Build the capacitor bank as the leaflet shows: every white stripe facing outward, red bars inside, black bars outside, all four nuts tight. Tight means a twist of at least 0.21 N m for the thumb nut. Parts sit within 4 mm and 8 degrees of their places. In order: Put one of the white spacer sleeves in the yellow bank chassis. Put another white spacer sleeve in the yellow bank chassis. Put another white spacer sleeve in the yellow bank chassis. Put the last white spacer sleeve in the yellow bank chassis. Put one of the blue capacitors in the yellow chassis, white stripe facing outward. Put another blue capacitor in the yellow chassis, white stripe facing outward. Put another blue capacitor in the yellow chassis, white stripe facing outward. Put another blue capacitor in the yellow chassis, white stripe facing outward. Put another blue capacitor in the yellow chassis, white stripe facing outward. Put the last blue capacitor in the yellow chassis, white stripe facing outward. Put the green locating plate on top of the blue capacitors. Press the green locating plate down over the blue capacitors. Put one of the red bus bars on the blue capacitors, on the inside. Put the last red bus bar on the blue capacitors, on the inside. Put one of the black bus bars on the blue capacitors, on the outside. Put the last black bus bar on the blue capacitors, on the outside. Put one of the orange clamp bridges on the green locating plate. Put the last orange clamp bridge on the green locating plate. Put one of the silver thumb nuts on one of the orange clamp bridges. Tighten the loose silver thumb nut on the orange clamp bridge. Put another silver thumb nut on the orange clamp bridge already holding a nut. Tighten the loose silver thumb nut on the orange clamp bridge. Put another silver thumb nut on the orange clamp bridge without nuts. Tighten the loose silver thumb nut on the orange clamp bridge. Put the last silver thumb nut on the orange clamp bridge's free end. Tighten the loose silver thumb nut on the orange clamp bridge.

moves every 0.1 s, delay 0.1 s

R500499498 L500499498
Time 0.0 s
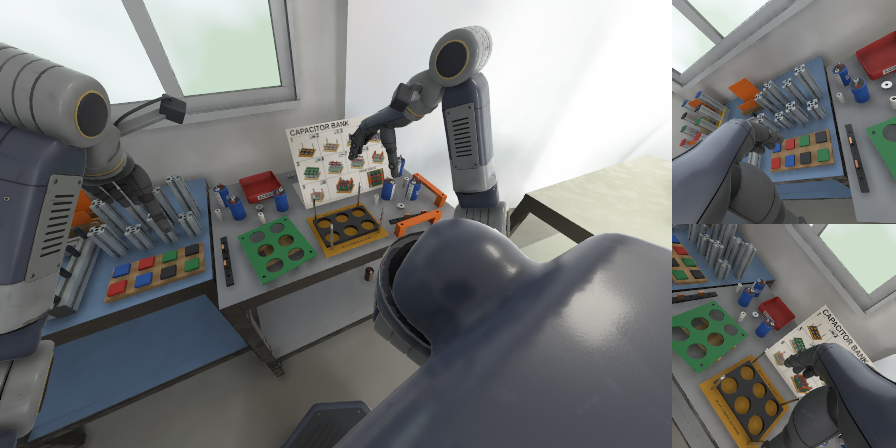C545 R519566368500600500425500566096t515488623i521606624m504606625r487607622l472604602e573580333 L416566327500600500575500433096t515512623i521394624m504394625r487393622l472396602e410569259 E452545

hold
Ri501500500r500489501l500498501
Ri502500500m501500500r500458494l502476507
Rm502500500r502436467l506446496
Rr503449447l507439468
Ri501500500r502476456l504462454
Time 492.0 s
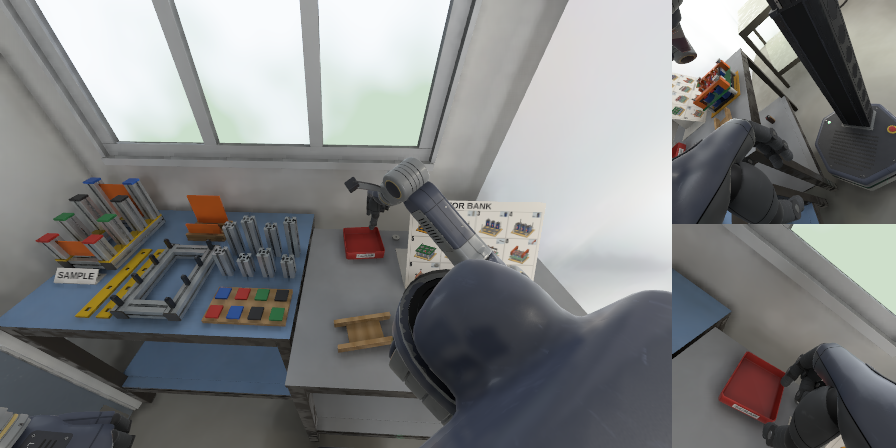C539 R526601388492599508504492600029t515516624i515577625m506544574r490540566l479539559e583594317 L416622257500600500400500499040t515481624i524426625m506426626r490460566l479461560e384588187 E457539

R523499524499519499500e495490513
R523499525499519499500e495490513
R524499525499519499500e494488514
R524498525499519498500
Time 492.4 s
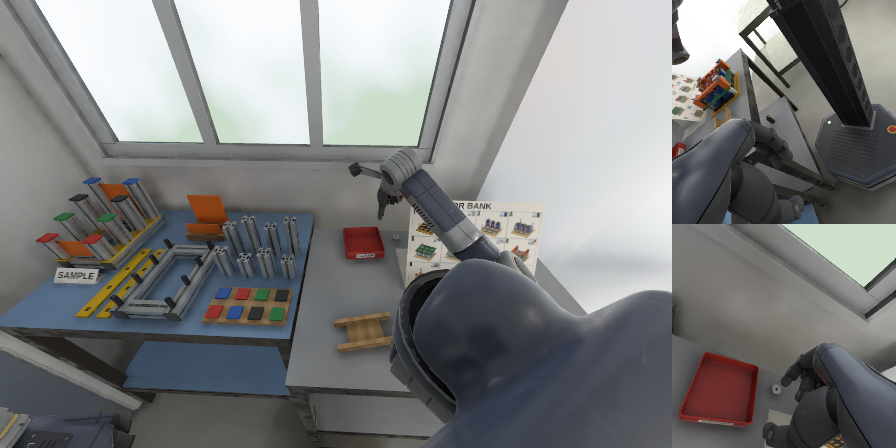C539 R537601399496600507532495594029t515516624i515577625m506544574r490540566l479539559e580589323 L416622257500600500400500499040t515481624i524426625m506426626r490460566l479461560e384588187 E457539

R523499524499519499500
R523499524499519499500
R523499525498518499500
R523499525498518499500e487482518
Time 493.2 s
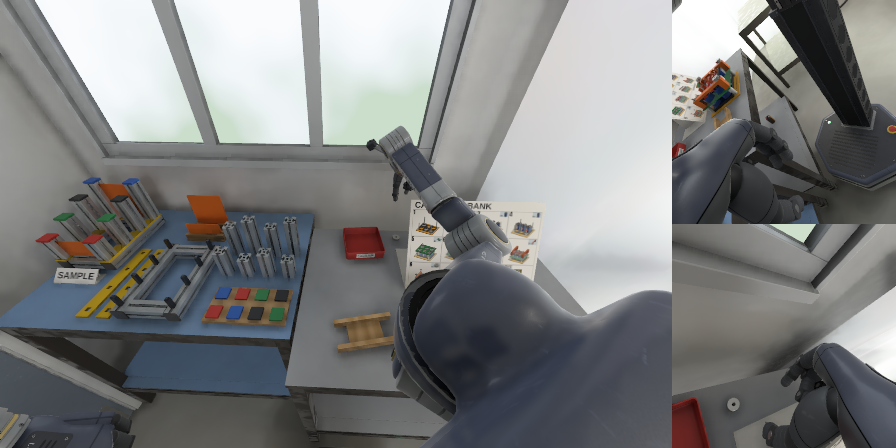C539 R559602423499600501580500560029t515516624i515577625m506544574r490540566l479539559e568577337 L416622257499600500400499499040t515481624i524426625m506426626r490460566l479461560e384588187 E457539

R521526521499516500500
R514540513500510499500
R506550504501504499500e494519499
R501554500e497523496
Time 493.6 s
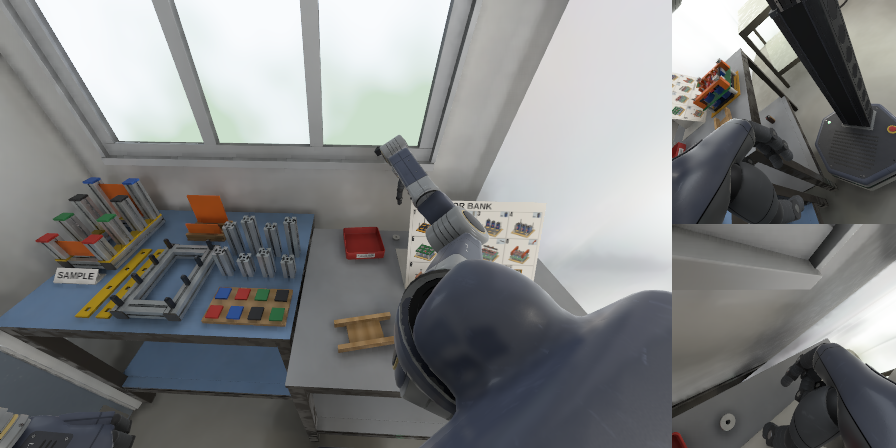C539 R563618428500600500587500549029t515516624i515577625m506544574r490540566l479539559e562580340 L416622257500600500400500499040t515481624i524426625m506426626r490460566l479461560e384588186 E457539

R499553499e495523496
R498554499500500500500
R499553499
R499544499
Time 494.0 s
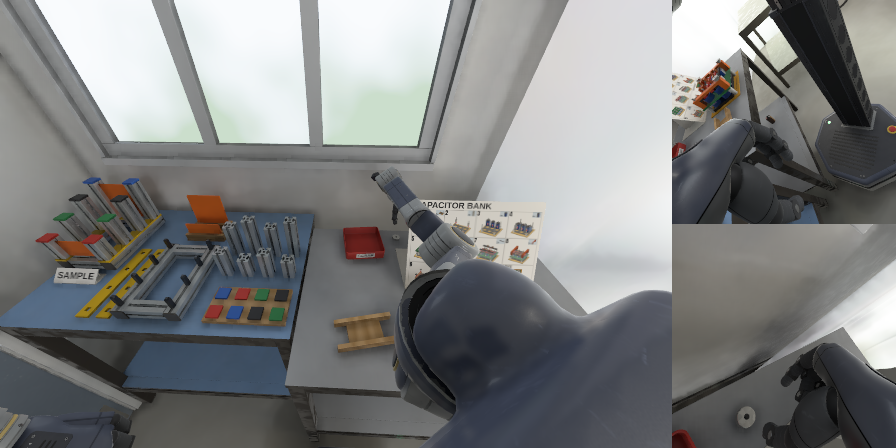C539 R563644429500600500587500549029t515516624i515577625m506544574r490540566l479539559e559590338 L416622257500600500400500499040t515481624i524426625m506426626r490460566l479461560e384588186 E457539

R499532499501500500500
R500517498
hold
hold
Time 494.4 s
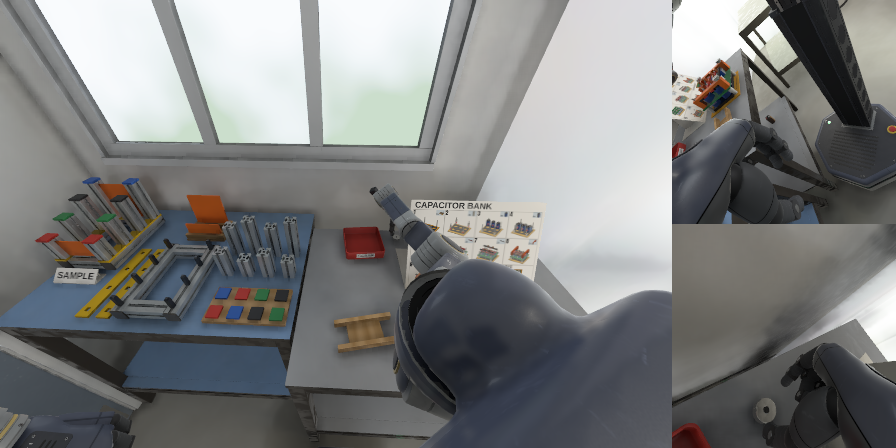C539 R563651429500600500587500548029t515516624i515577625m506544574r490540566l479539559e557593338 L416622257500600500400500499040t515481624i524426625m506426626r490460566l479461560e384588186 E457539

hold
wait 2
R499498499
R499497499
hold
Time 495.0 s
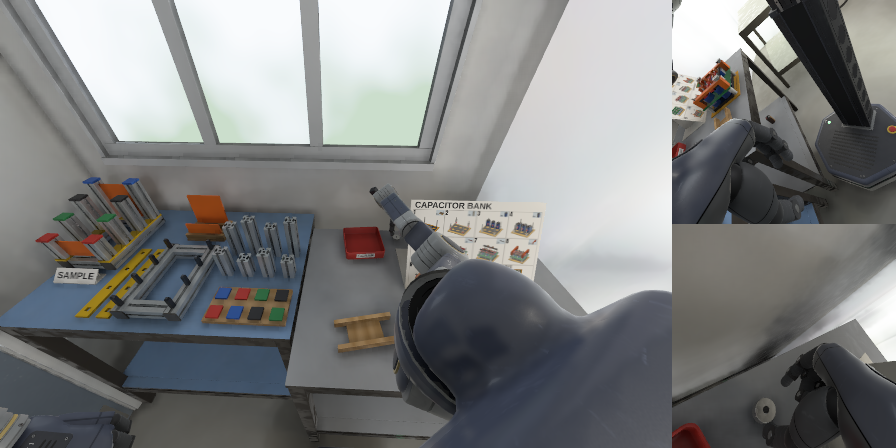C539 R563650429500600500587500548029t515516624i515577625m506544574r490540566l479539559e556593338 L416622257500600500400500499040t515481624i524426625m506426626r490460566l479461560e384588186 E457539

hold
hold
R499507498
R498515498
R499518498
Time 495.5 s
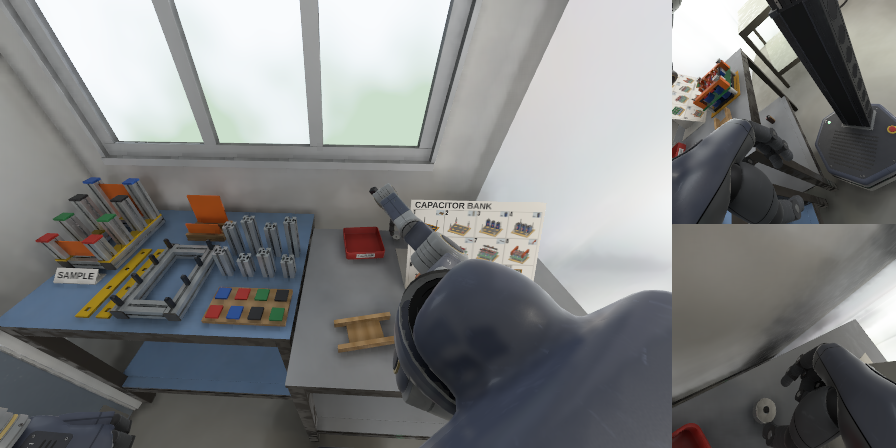C539 R562654429500600500587500548029t515516624i515577625m506544574r490540566l479539559e555594338 L416622257500600500400500499040t515481624i524426625m506426626r490460566l479461560e384588187 E457539

R499515498
R499509498
R500502498
hold
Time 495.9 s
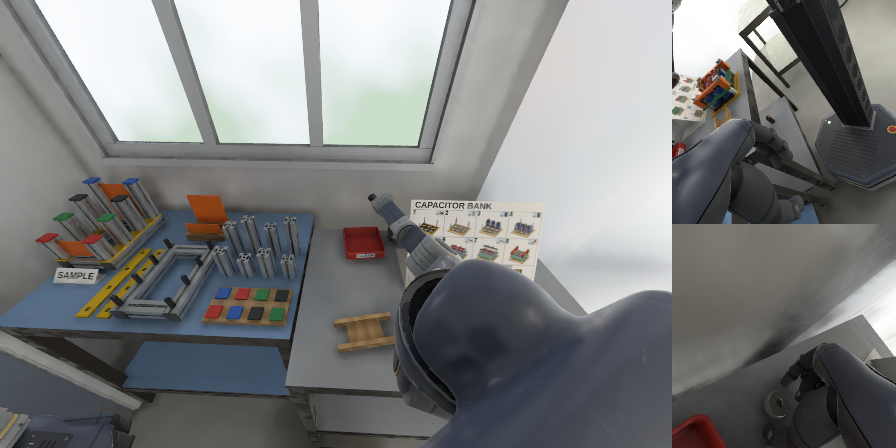C539 R562658428500600500587500548029t515516624i515577625m506544574r490540566l479539559e554596338 L416622257500600500400500499040t515481624i524426625m506426626r490460566l479461560e384588186 E457539

hold
hold
R500499499
R500500499
hold
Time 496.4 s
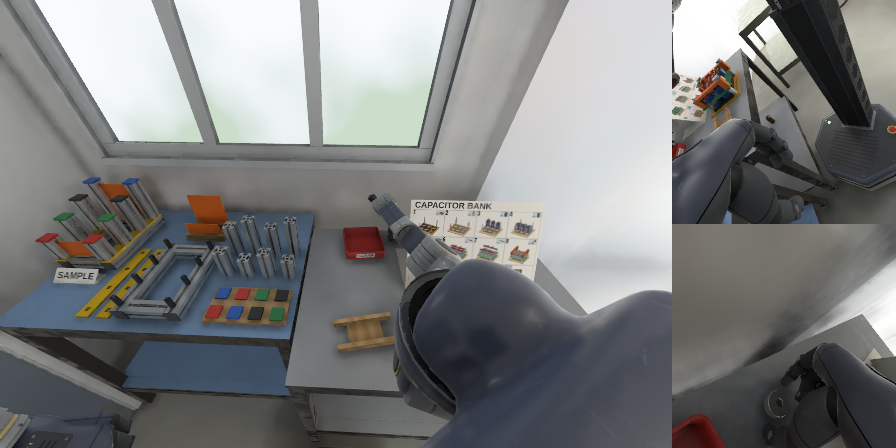C539 R562658428500600500587500548029t515516624i515577625m506544574r490540566l479539559e554596338 L416622257500600500400500499040t515481624i524426625m506426626r490460566l479461560e384588186 E457539

R500500498
hold
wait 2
Rt500506500i499495500
hold
